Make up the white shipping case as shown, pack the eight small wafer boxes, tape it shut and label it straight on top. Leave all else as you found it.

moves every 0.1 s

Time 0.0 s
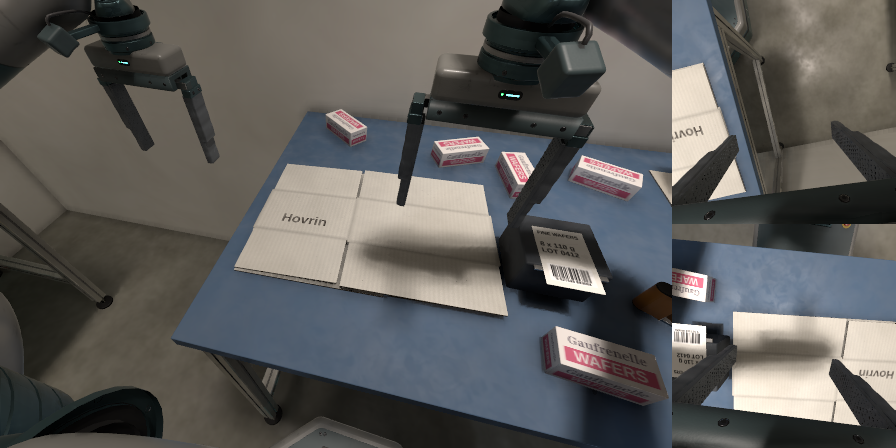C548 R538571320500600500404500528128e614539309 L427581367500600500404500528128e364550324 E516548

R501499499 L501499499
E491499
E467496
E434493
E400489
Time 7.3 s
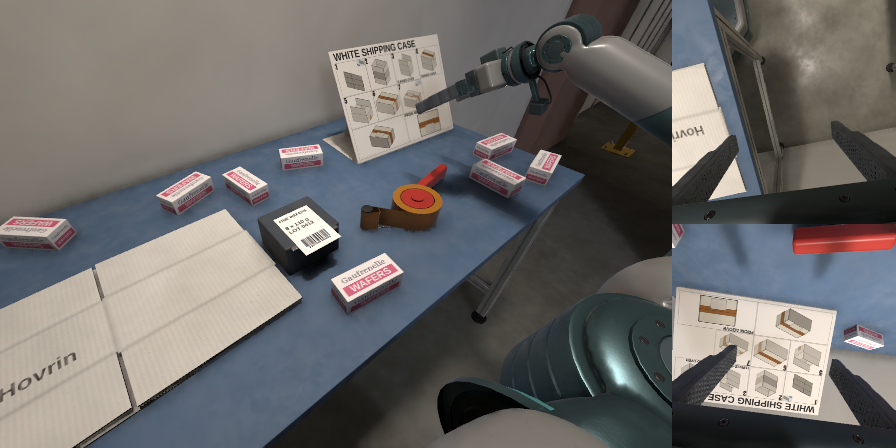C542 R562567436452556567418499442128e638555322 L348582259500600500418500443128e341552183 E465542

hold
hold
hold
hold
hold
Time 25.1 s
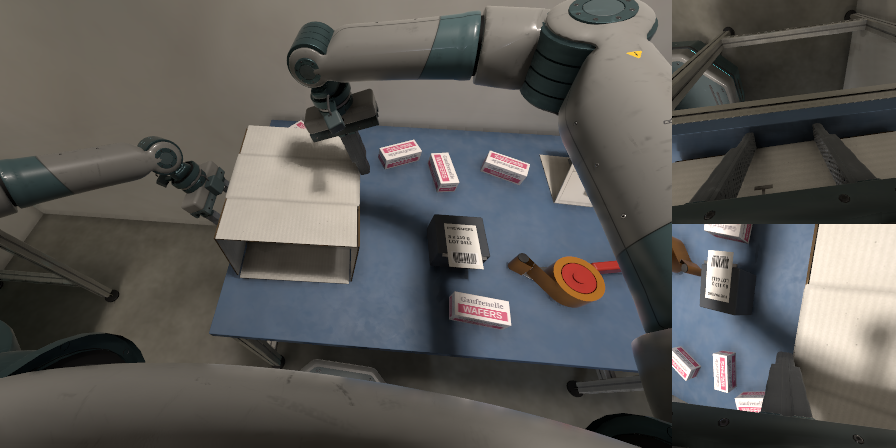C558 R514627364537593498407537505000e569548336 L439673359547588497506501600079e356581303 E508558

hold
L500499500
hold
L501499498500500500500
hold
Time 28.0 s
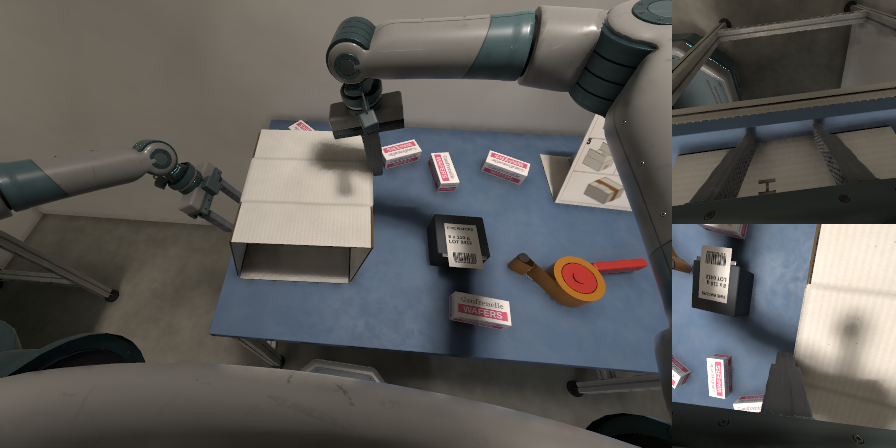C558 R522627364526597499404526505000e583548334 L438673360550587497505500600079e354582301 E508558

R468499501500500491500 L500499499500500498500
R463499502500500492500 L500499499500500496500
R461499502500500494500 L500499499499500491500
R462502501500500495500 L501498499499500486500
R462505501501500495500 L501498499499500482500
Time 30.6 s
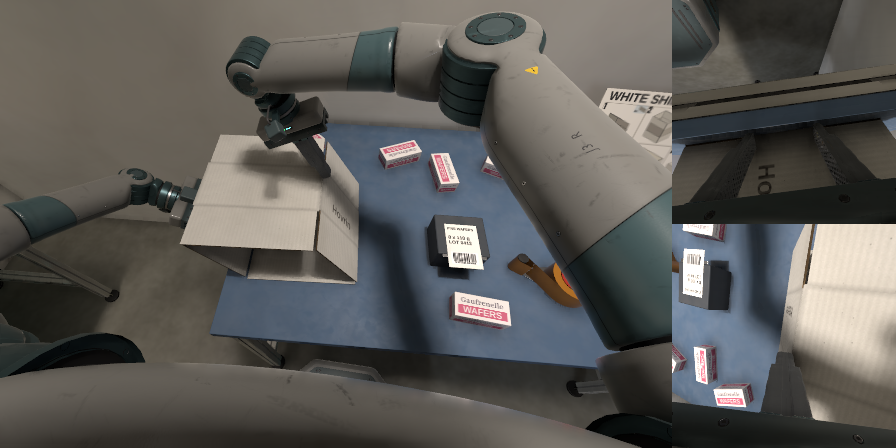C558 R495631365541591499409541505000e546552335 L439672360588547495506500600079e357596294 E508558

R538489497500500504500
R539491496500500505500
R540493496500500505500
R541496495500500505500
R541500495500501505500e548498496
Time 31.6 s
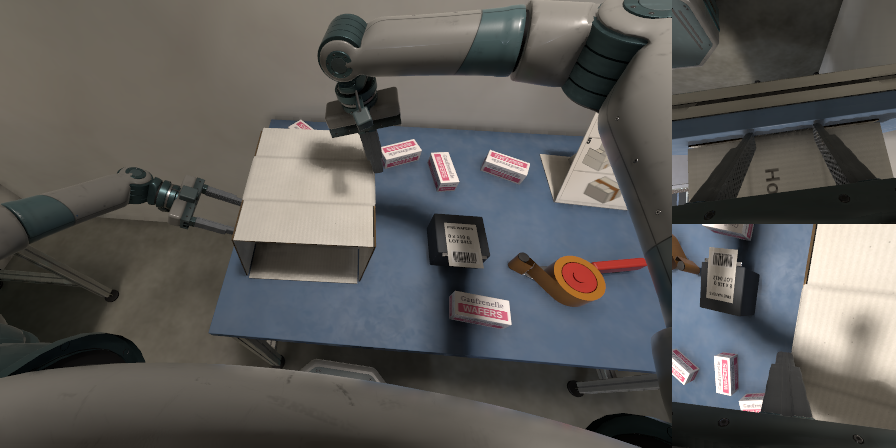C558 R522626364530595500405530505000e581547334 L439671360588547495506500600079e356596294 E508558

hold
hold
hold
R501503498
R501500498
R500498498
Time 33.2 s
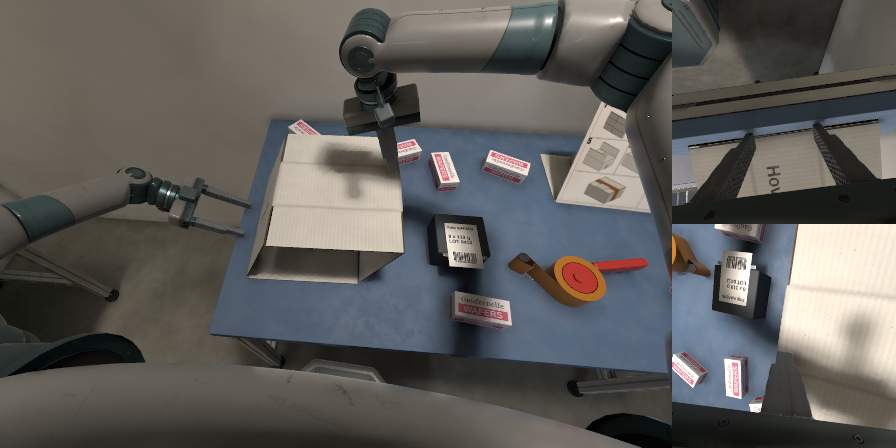C558 R530624363530595499405530505000e588545332 L439671360588547495506500600079e356595294 E508558

R501499499
hold
hold
hold
hold
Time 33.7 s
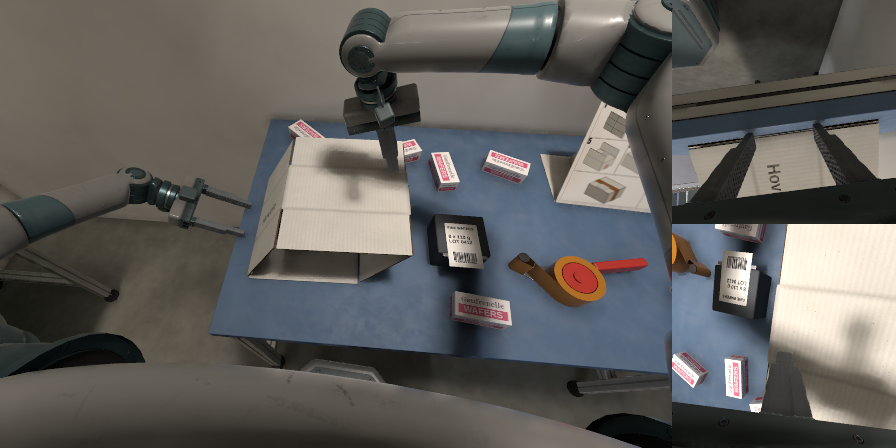C558 R530624363530595499405530505000e588545332 L439671360588547495506500600079e356595294 E508558

hold
hold
hold
hold
Re498498501 Le504503500
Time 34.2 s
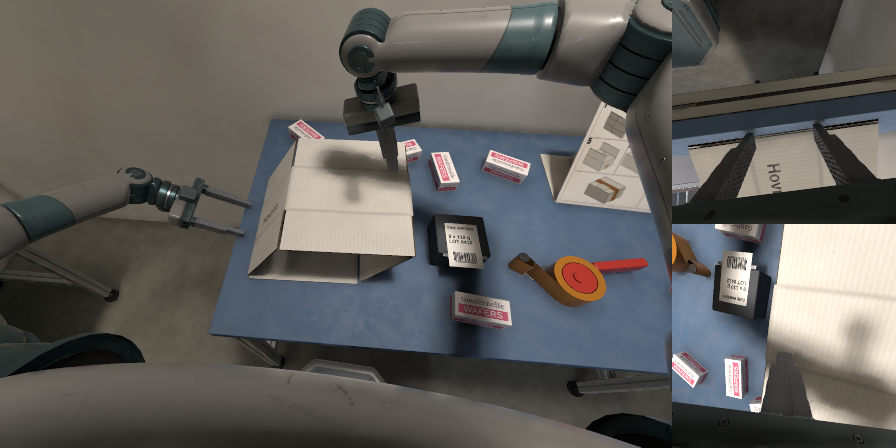C558 R530624363530595499405530505000e588545332 L439671360588547495506500600079e356595294 E508558

R501497499 L500496499
R501491499e498491501 L501491499e503494501
R501484499e498485500 L500484498e502486502
R501475499e499478500 L501476499e502478502
R501469498e499473500 L500469499e501474501
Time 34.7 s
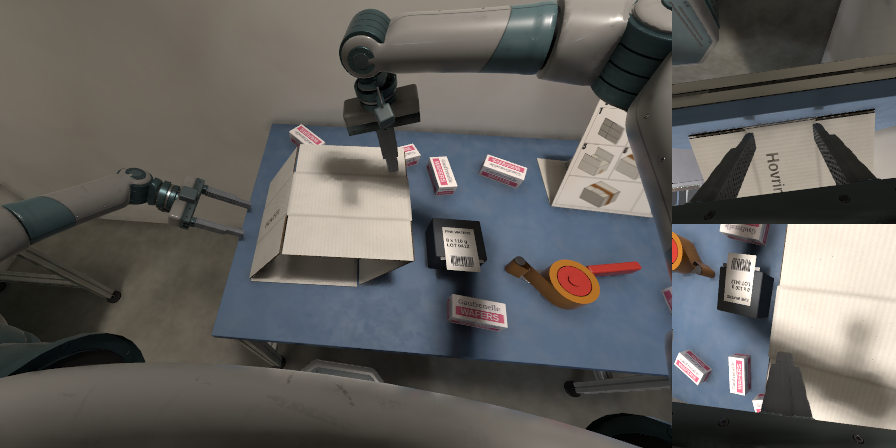C558 R530624363530595499405530505000e588546332 L439672360588547495506500600079e356597293 E508558

R501468498e499472500 L501467499e501473501
R501468498e499472500 L501467499e500472501
R501472499e498474501 L501471499e501475502
R501474499e498476501 L501474499e502477502
R501475499e498477501 L501475499e502477502
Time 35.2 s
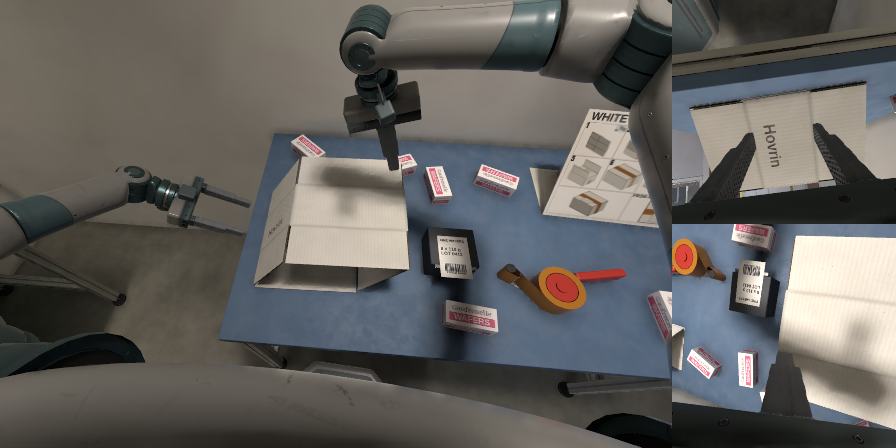C558 R530623363530595499405530505000e588545332 L439670360588547495505500600079e356596293 E508558

R500475499e498477501 L501475498e502477502
R501474499e498477501 L501474499e502477502
R501476499e498477501 L501475498e503478502
R501475498e498476501 L501474499e503477502
R501473498e498475501 L501473499e502476502
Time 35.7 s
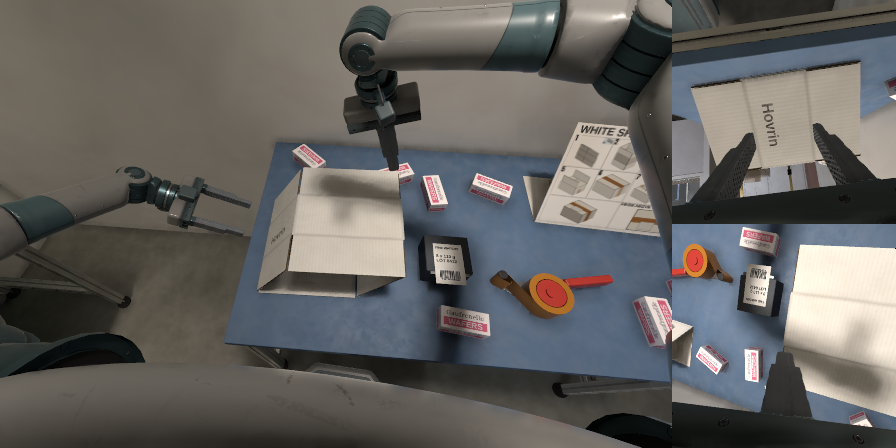C558 R530623363530595499405530505000e588545332 L439671360588547495506500600079e356596293 E508558

R501474498e498477501 L500474499e502477502
R501474499e498477501 L500475499e502477502
R501478499e498479501 L501477498e503479502
R501482499e498481501 L501482499e505482503
L501489499
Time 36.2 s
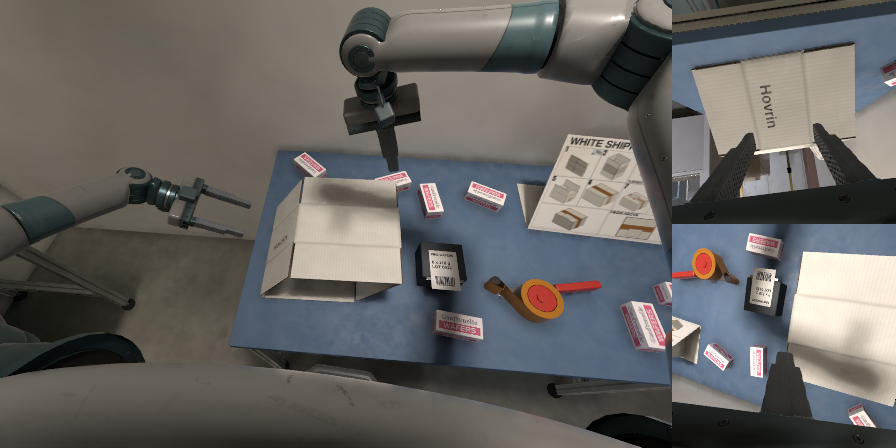C558 R530624363530595499405530505000e588546332 L439672360588547495506500600079e356597293 E508558

hold
hold
hold
hold
hold
R501510485501501504514 L499502488496502506503
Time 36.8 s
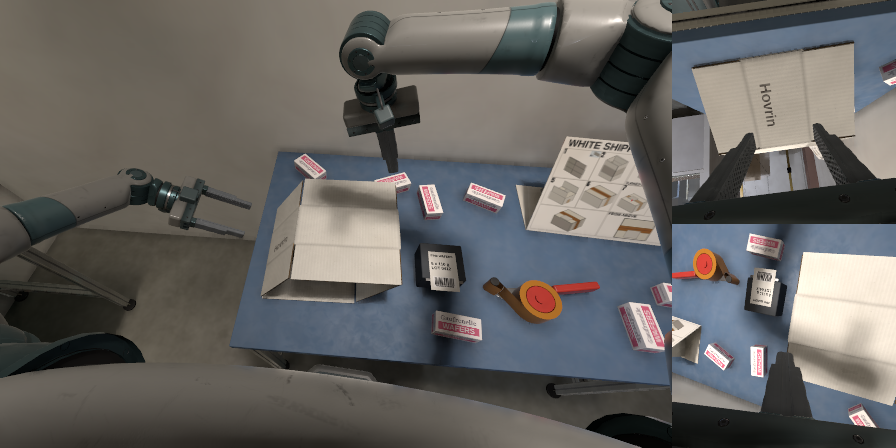C558 R530625363530595499405530505000e588545332 L439672360588547495506500600079e357597293 E508558

R501521472501502507507 L497507478493504512497
R503532461501502510500 L496511471490506517500
R504535458501502510500 L496512469489507519500
R505535457501502510505 L495513468489507520500e501484513
R504533457500502509506 L494512468489507520497
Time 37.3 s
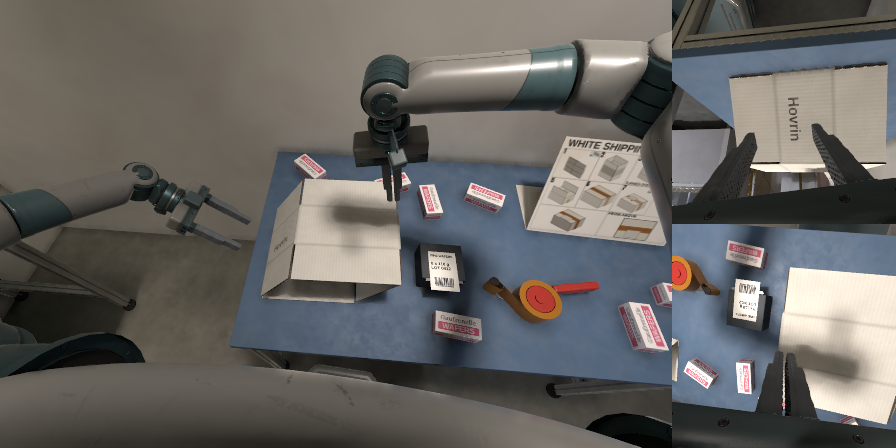C558 R531637350519598500402519508008e599554328 L437677350575563482511515598076e355591295 E508558

R504531457500503509500 L493512469489507519500
R504531457500503508503 L493511469489507519500
R505532455502502509500 L495512471492505520500
R506533454504501509504e529528480 L496512473496503520496
R506533453505501510500 L497513474499502520500
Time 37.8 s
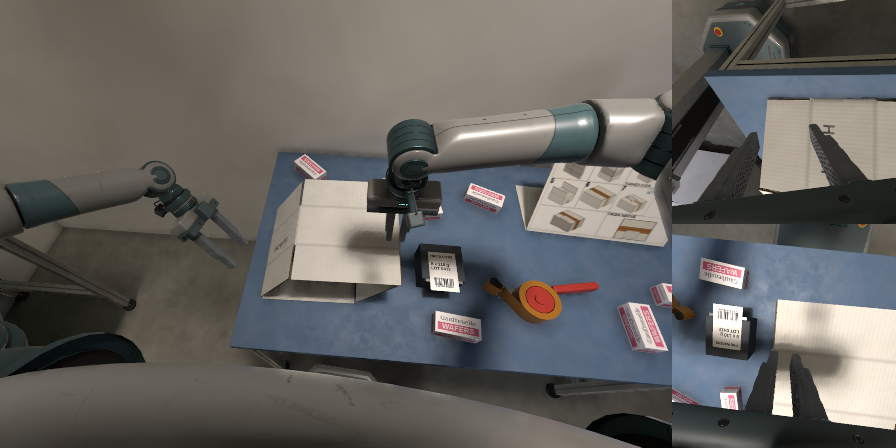C558 R533651332507600502401506511017e611567321 L435683337554578467512531594069e356587299 E508558

R506533453506501510503 L497512474500502519500
R505533454506501510500 L497512474500501519500
R505534456507501510503 L496512474500501519497
R504534463510502508500 L496512474500501519507
R501534469514503507504 L496511474501501520500e508502512
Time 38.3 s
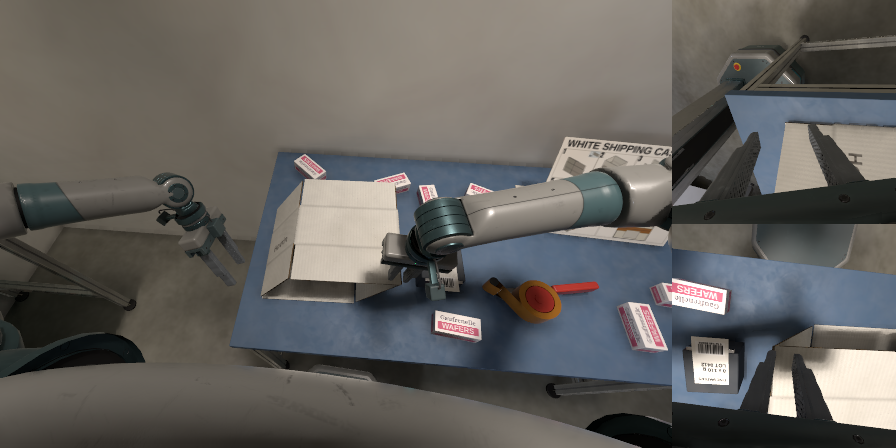C558 R535665315493599512401492513023e622582310 L432689327530589466505534594066e356586301 E508558

R499534474517504506500 L498511476505499519500
R498533476519505506503e506551466 L499512478510497519496
R499533476520505506500 L501511479513495518500
R499532477520505506503 L503510478515494518494
R498527483521506506500 L503509478515494518500
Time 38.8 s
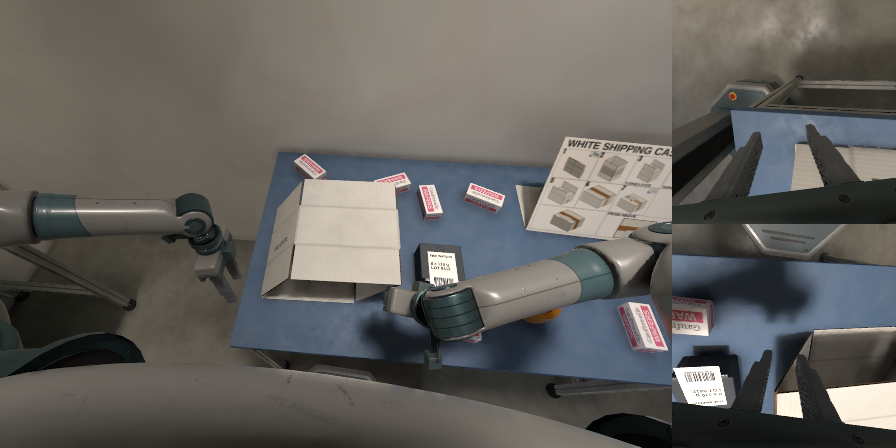C558 R534679305487592537403480516033e625603295 L432694318506598479493521597060e358588303 E508558

R495520492522506506504e498543462 L504508480516494517500
R494514499523506506500 L506506485516493513500
R494512501523506506503 L507504491518492508496
R494512500524506507500e492533466 L509502494518492505500
R494511500524506507500 L509501493519492503500
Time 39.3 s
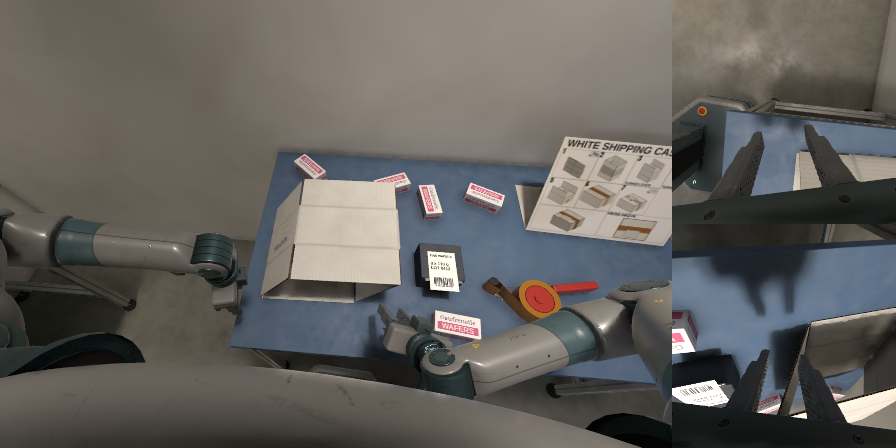C558 R532687303484575564407466516040e623620279 L434696313489599502481496598056e363598303 E508558

R494506503524506507500 L510501493519492503500
R495500508523506506500 L509500494519492503497
R495496512523506506500e485521483 L509500495519491503507
R494494514523506506500 L509499495519491503500
R494493514523506507500e484521482 L510498495519491500500
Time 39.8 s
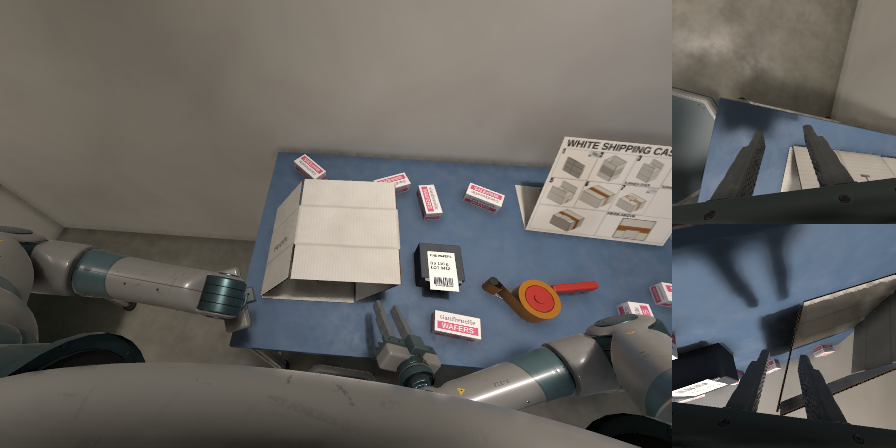C558 R529688307485548586412454510040e617631270 L437697311483595527470469590053e368609299 E508558

R495494511522505506500e486522475 L511497496518492497497
R497495507516504504500 L512496498518492495500
R498497502509502502500 L512495498518492495500e510520487
L512495498518492494500
L513495499518493494500
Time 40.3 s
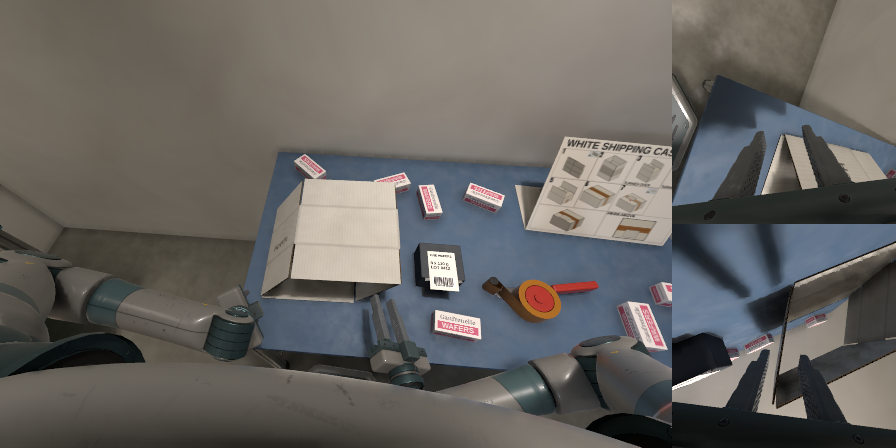C558 R528686311487528595415447504040e613636264 L442696310484586548458450575050e373619293 E508558

L512495499518493494500
L512495498518492494496
L511495498518492494500
L512494498518492493500
L513493500518493492500
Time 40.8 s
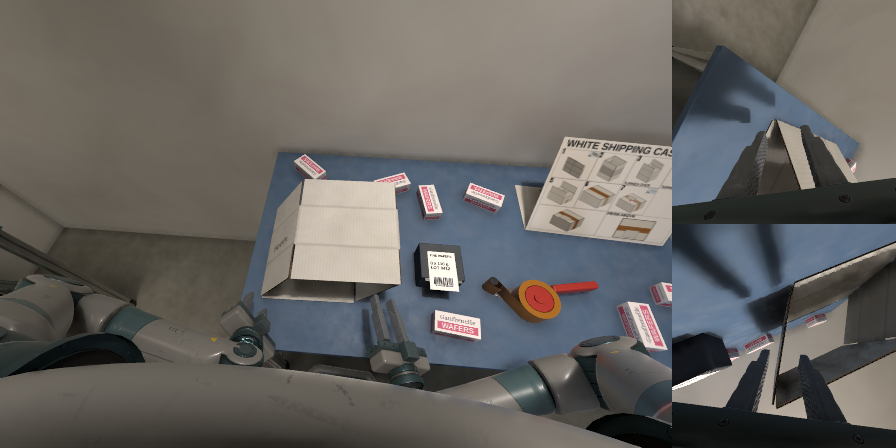C558 R528687310487528595415447504040e613636264 L447694310484573567445437555046e378628286 E508558

L515492502518493490500e509520474
L515492504519494488500e506519469
L515491505519494487496e505518464
L514491505519494487500e506516465
L514491505519494488496e508516465
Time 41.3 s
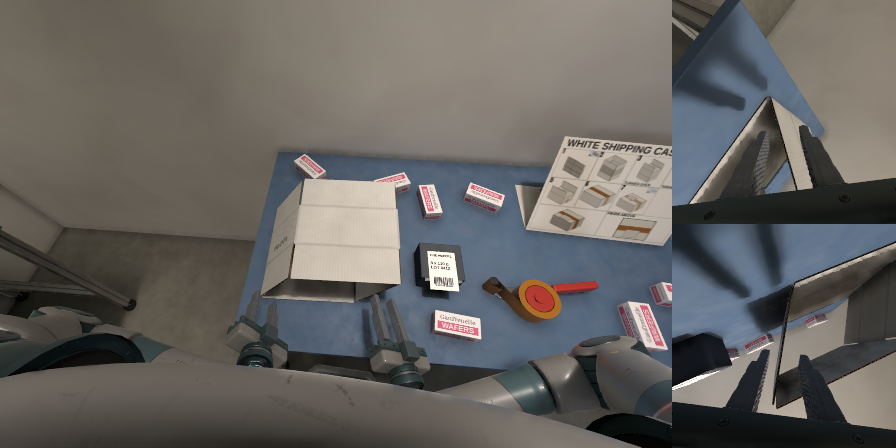C558 R528686311487528595415447504040e613636264 L453691312487555582430436532042e381635274 E508558

L514491504519494488500e510516465
L514491504519494488500e511516465
L514490504518495487500e513515466
L513491503517495488500e514514468
L509493501513497491500
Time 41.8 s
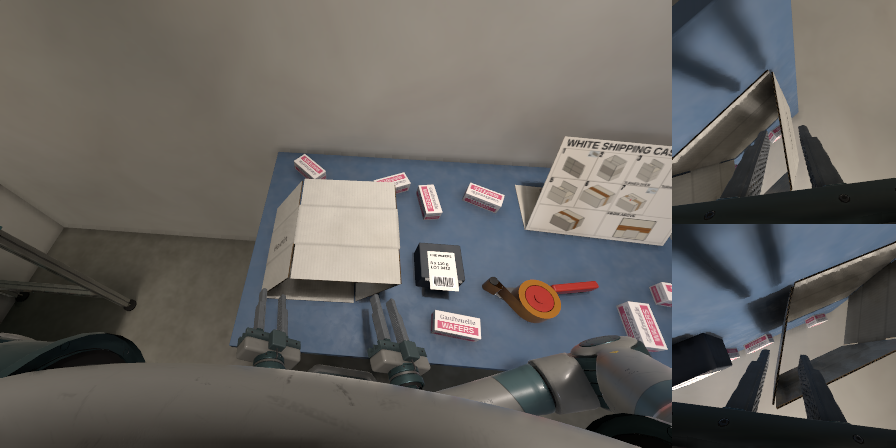C558 R528686311487528595415447504040e613636264 L459687314487534593418444509041e386642260 E508558

L505496500507498495503
hold
hold
L500500499
L500500499500500500503
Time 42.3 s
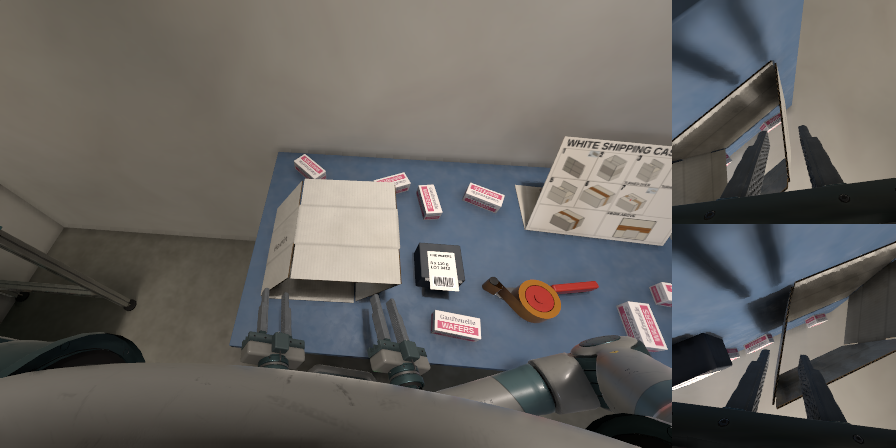C558 R528686311487528595415447504040e613636264 L460686315487529595415447505041e388643257 E508558

L500499498500500500503
L500499499500500500496
hold
hold
L499499499500500500506
hold
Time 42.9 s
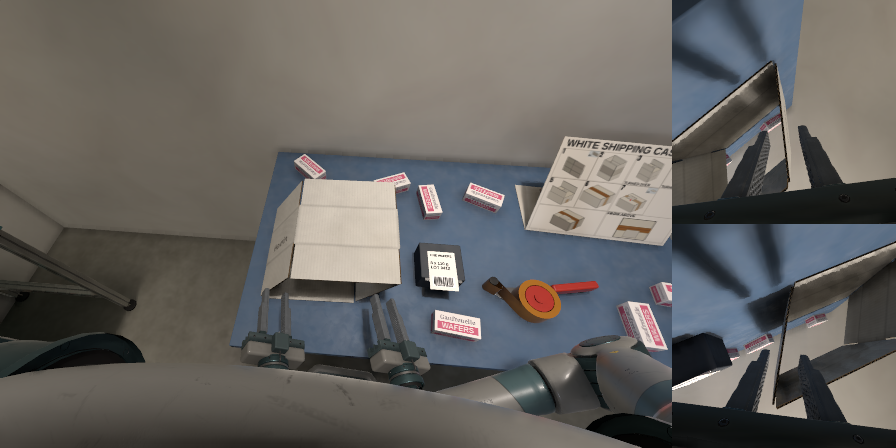C558 R528686311487528595415447504040e613636264 L460686315487529595415447505040e388643257 E508558

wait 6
R499500500
hold
hold
R500499499
hold
hold
R499503510500500500496 L499503510501500500496
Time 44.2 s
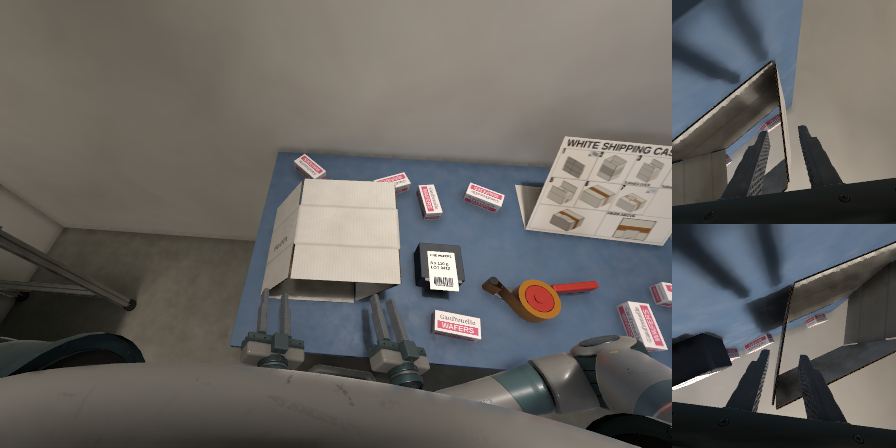C558 R527686311487528595415447504040e613636264 L460686314487529595415447505040e387643257 E508558

R498506521500500500493 L498506521501500500493
R497508529 L496509530
R496509531500500500496e494497516 L495510531500500500496
R496509530 L495510531
R496508530500500500497 L495509530499500500497
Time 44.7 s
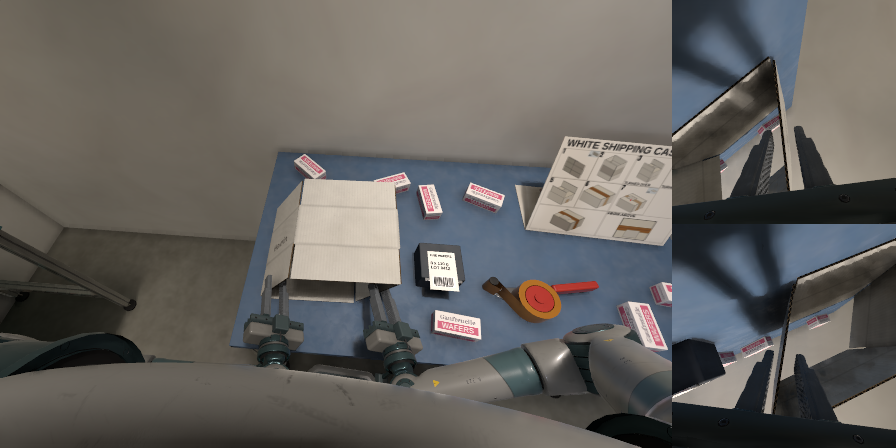C558 R526690321487528595415447504029e611636268 L458690325487528595415447504029e387643261 E508558

R497508530e493496516 L495509530e500496518
R497508528 L495508529
R498506520 L496506521
hold
hold
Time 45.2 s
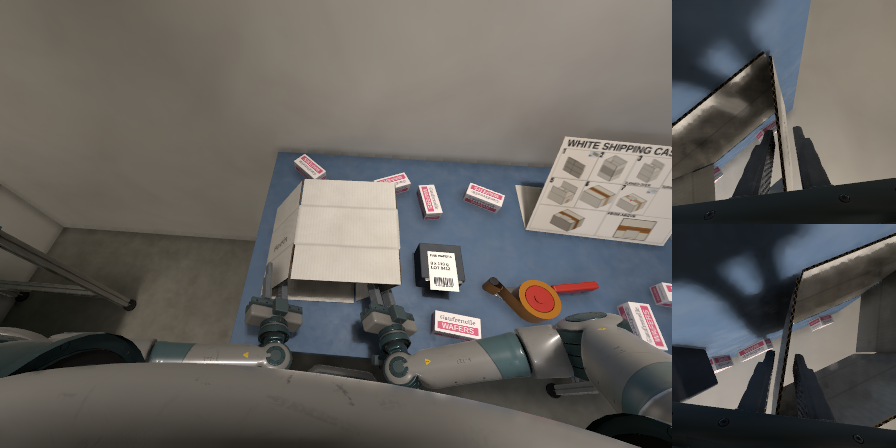C558 R525693331487528595415447504026e609635273 L457693336487529595415447504026e387641267 E508558

R500499499500500500474 L500499499500500500474
hold
hold
hold
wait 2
R496496499500499494500 L497497499500500494500
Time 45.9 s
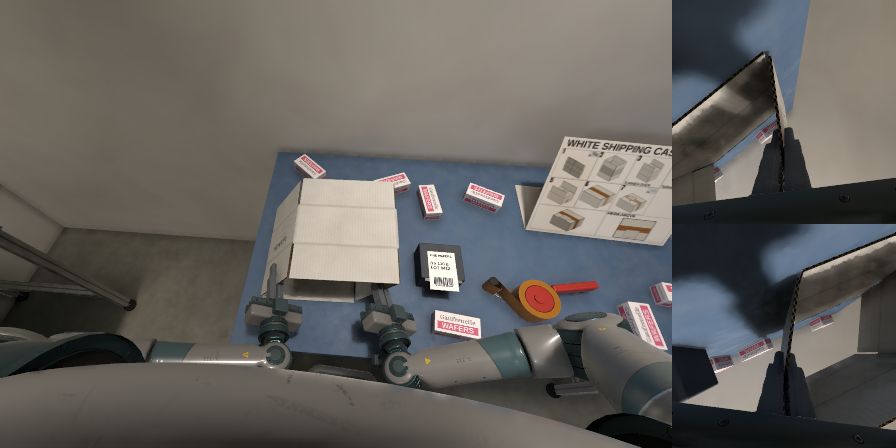C558 R525693332488528595415447505003e609635273 L457693336487529595415447504003e387641267 E508558

R492494500499499488500 L493493499500500489500
R488491500499500484500e485502513 L489491499499500484500
R486491500499500482500 L488490500499501482500
R485491500499500481500 L486491500500501481500
R485491501499500480500 L486491500500501480500e473480501
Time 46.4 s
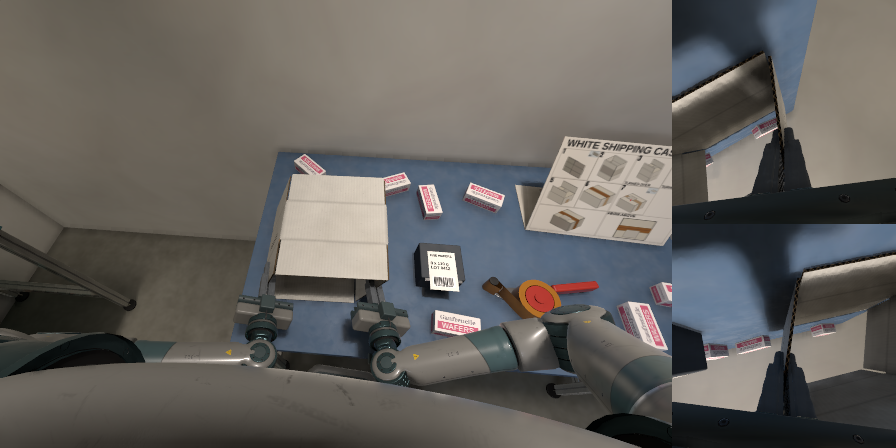C558 R521690332494532595406466505003e603636277 L453690336493533594406466505003e379636266 E508558

R484491500499500480500 L486491500500500479500
R484491500499500479500e472504514 L486491500500500479500
R484492500499499480500 L486492500500500480500
R486493500499499482500 L487493500500501482500
R490495500499499488500 L491494500500501488500
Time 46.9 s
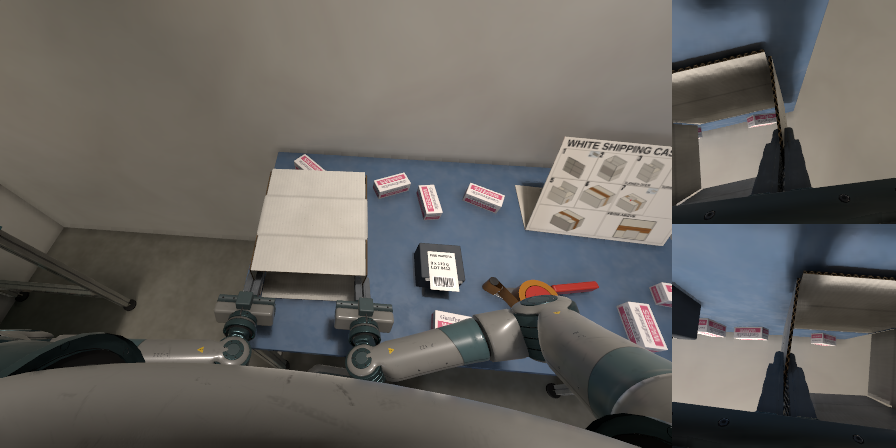C558 R515687332503534594400494505003e592638282 L446688336502535594400494504003e369628265 E508558

R495497499500500493500
hold
hold
hold
hold
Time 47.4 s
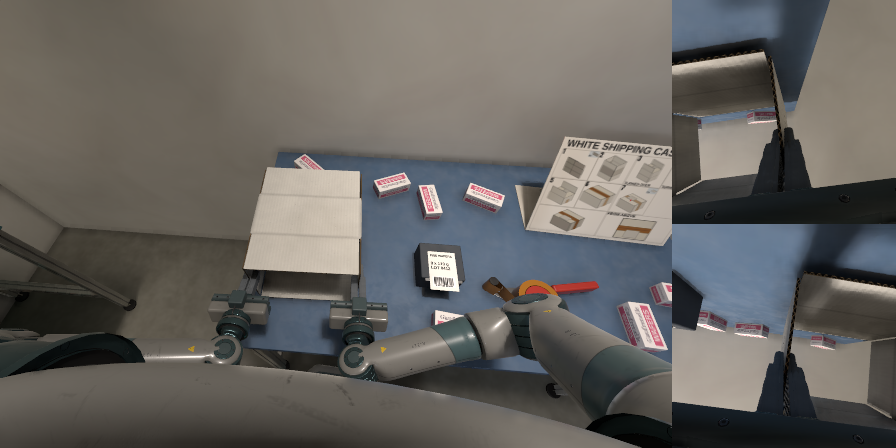C558 R513687332505534594400500506003e590639283 L445687336505535594400500505003e367626265 E508558

R504488507495499500500 L504488507496500500500
R507478515490499501500e516481520 L508477514491500500500
R511468522487499501500 L511468521487500501500
R512465524486500501500 L513466523486500501500e496485531
R511464524486500501500 L513465523486501500500
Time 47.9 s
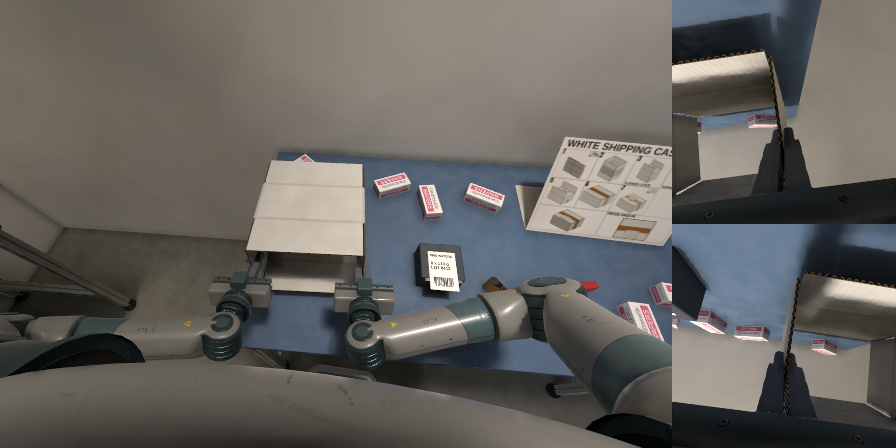C558 R516679338505546589400500505003e596632289 L448679342504547588400500504003e365623271 E508558

R511464523486500501500 L512464522487501500500
R509466519486500501500e515472525 L510466519487501500500
R508469515486500501500 L509469515487501500500
R507471512485500501500 L508471513486500501500
R507471511485500501500 L507471512486500501500
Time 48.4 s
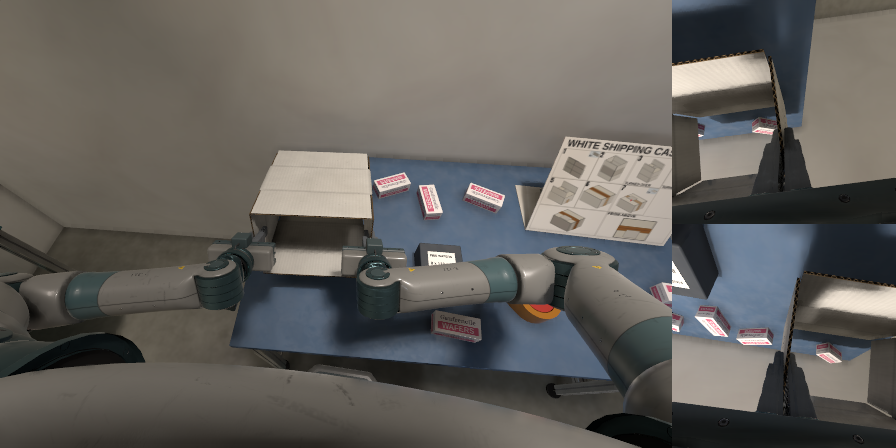C558 R520665346504564577400500506003e601620299 L451666350504565576400500505003e366617285 E508558

R508472512485500501500e510472520 L508472512486500501500e507484536
R508473512486500501500 L508473512486501500500
R506476510486501501500 L507476512486501500500
R503479507485502501500 L505479511486502501500
R501481504485502501500 L504480511486503501500
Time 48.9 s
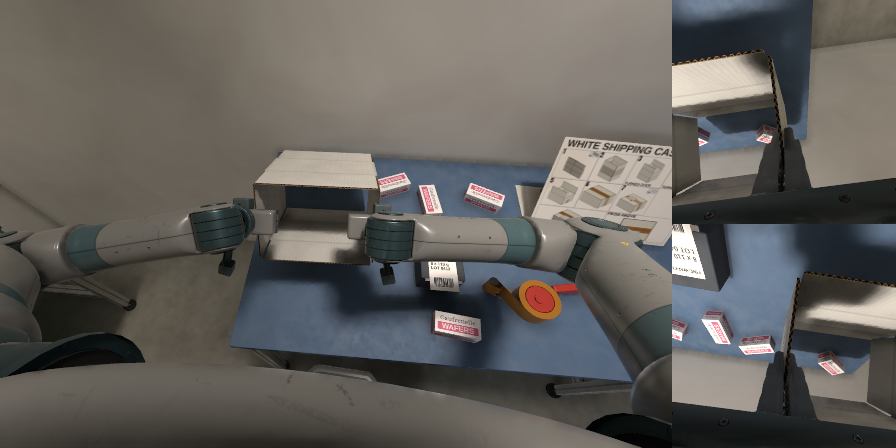C558 R522655351504579561400500506003e603611306 L454656355503580560400500506003e369610299 E508558

R501482503485503502500 L503481511486503501500
R501483503486503502500e497483514 L503481511486503501500
R501484503486503502500 L504482511487503501500
R501485501486504502500 L503484512487504501500
R500487498485505502500e495482514 L503486512486506501500
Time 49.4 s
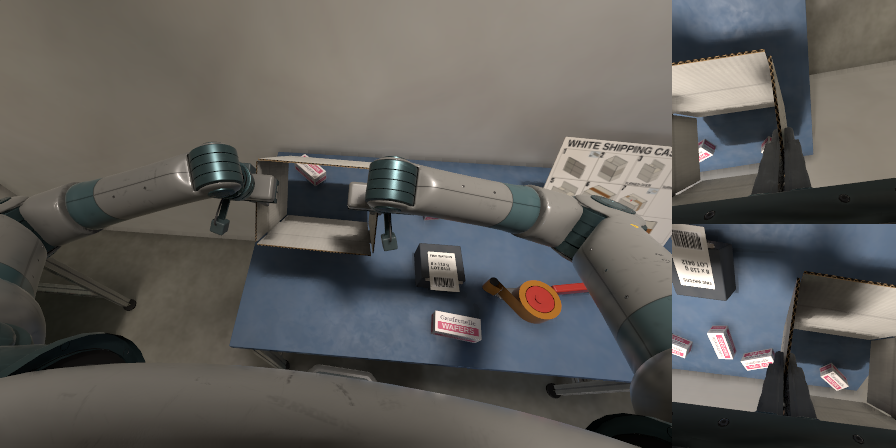C558 R523649353505590543401500511003e601604311 L455649360504591542401499511003e372602309 E508558

R499489496485506503500e497476516 L502487513486507501500
R498490496485506503500e499471518 L502488513486507502500
R498491497485507503500e499470517 L503489514486507502500
R498491497485507503500e499470515 L503490514486507503500
R498492495486509504500e499473513 L504491517487509503500
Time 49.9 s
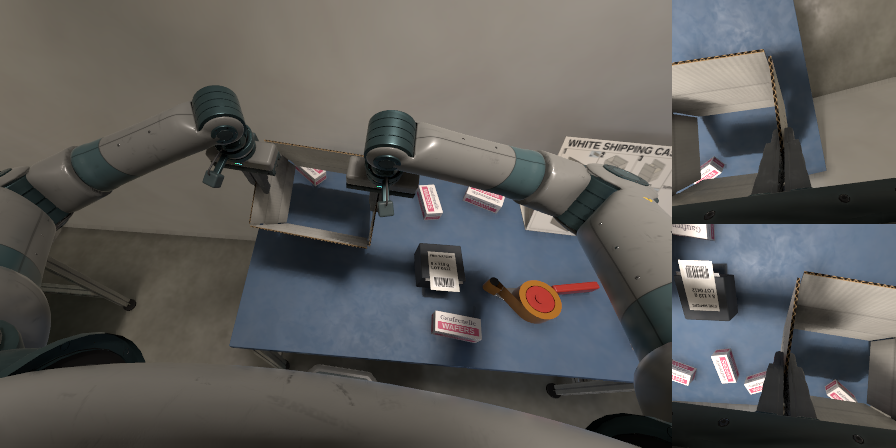C558 R522645352505597524402500520003e600593318 L455645365504597523402500520003e377596318 E508558

R497493493486512505500 L505493520487512504500
R496495491486514505500e498486507 L507494523487514504500
R495496491486515505500e499486506 L509495524487515505500
R495496492486515506500 L511495524487515505500e535480531
R495497492487515507500 L512496523488515505500e535475532
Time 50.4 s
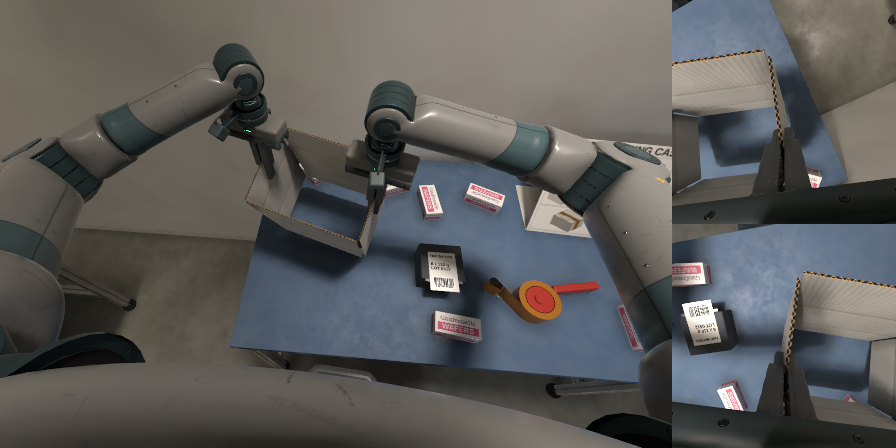C558 R520643349501600500408501539003e599586321 L457644375499600500408499539003e388591329 E508558

R494498492490514506500 L511497520490514504500e530472529
R493499491493512505500 L510498517493513503500e525474523
R492499491495511504500 L508499515495512503500
R492500490496511504500 L508499514496511502500
R492501491496511504500 L508501513496511502500
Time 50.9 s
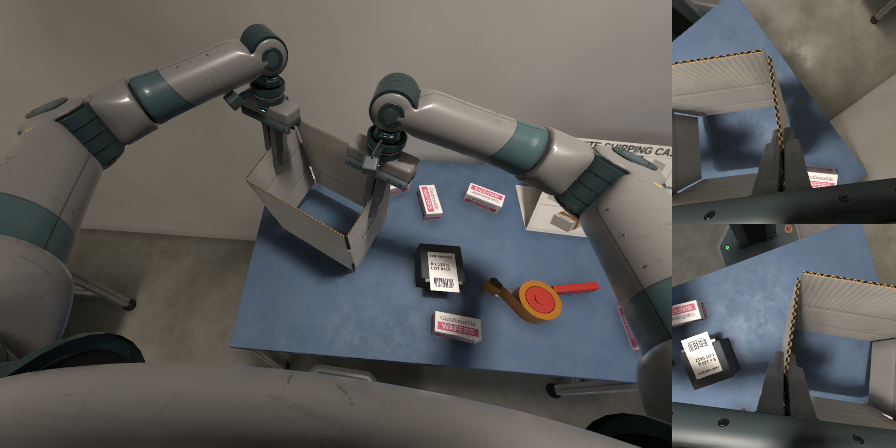C558 R517643346494599489417501556003e599589320 L461643384492599489417500556003e399581339 E508558

R492501491496511505500 L510501512496511503500
R492501492496512505500 L510502512496512503500e528489514
R493500492497512505500 L511501511497512503500e528484514
R492500493497512504500 L511501510497512503500
R492500492497511504500 L511500509497511503500
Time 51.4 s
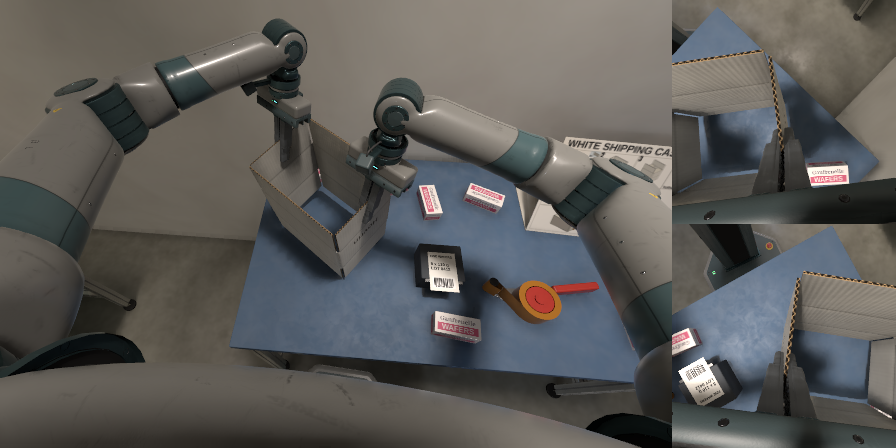C558 R514644342486598485427500569003e600593318 L464644389485598484427500569003e409577344 E508558

R491501493497511505500 L512501509497511504500
R491501493497512505500 L513501510497512504500
R488502492497514505500 L516502512497515504500
R485503491498517505500 L519504513497517503500
R482503490499519504500 L522504513498519503500
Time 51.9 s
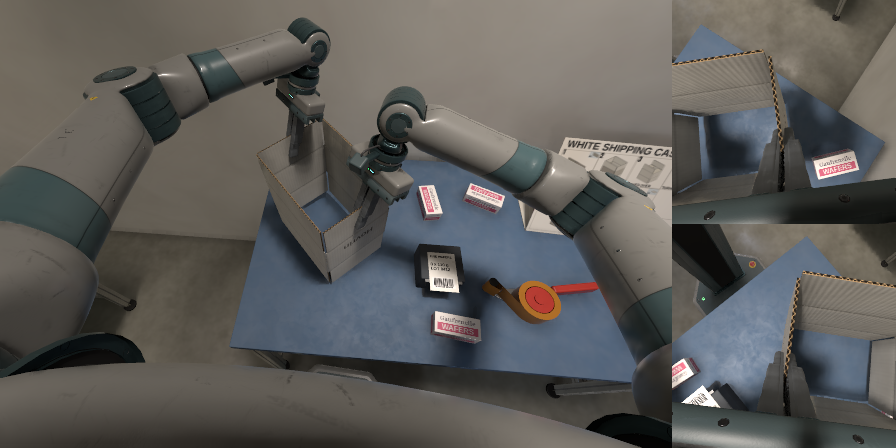C558 R510645339478596483442501581003e600597315 L470645395476596483442500581003e423575348 E508558

R481503490499520504500 L523504512498520503500
R481503491499520504500 L524504511499520503500
R480504492499520504500e496521491 L524504509499520503500
R481504493500519503500 L523504508499519502500
R480504494501518502500 L521504507500518501500e530497501
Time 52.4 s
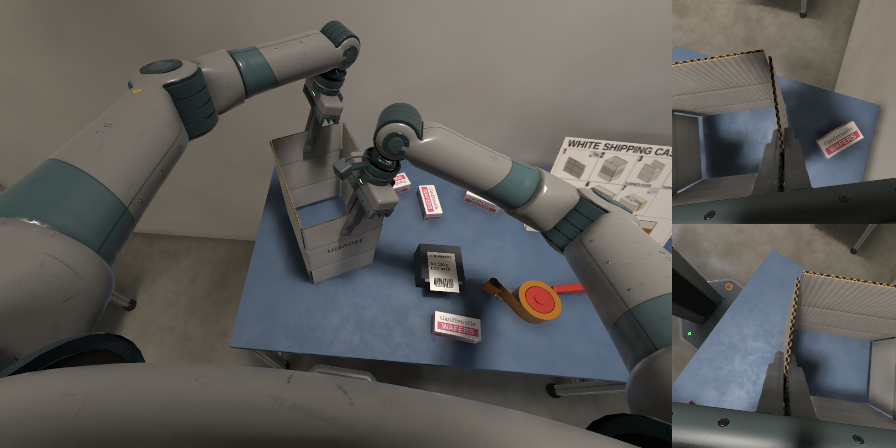C558 R502647336469595488467501594003e598604312 L479646400468594489467500594003e438573350 E508558

R480504496501517502500 L519504506500517500500
R480504496501517501500 L518505504500517500500
R480504496500517501500 L519506502500517500500
R481503497500516501500 L518505501500516500500
R486502498500511501500 L513503500501511499500
